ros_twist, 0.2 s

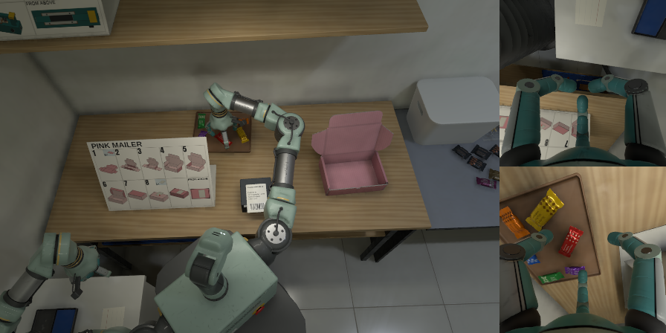R 528 -385 92, -1 0 -100, -6 100 0, 89, tips 0 -57 147, 43 25 147, -43 25 147. L 340 252 161, 0 0 -100, -1 100 0, 21, tips 0 18 132, 16 -10 133, -16 -9 133. Base. Camera -172 3 1192, 41 -29 -86, -64 -77 -4

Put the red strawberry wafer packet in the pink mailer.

right_twist: {linear: {x: 0.053, y: -0.004, z: -0.019}, angular: {x: 0.00, y: 0.00, z: 0.01}}
right_gripper: {position: 0.080}
right_thumb: {thumb_x: 0.000, thumb_y: 0.025, thumb_z: 0.000}
right_index: {index_x: 0.000, index_y: 0.000, index_z: 0.000}
right_middle: {middle_x: 0.000, middle_y: 0.000, middle_z: 0.000}
left_twist: {linear: {x: 0.002, y: 0.001, z: -0.001}, angular: {x: 0.00, y: 0.00, z: 0.00}}
left_gripper: {position: 0.020}
left_thumb: {thumb_x: 0.000, thumb_y: 0.000, thumb_z: 0.000}
left_index: {index_x: 0.000, index_y: 0.000, index_z: 0.000}
left_middle: {middle_x: 0.000, middle_y: 0.000, middle_z: 0.000}
cmd_vel: {linear: {x: 0.000, y: 0.000}, angular: {z: 0.00}}
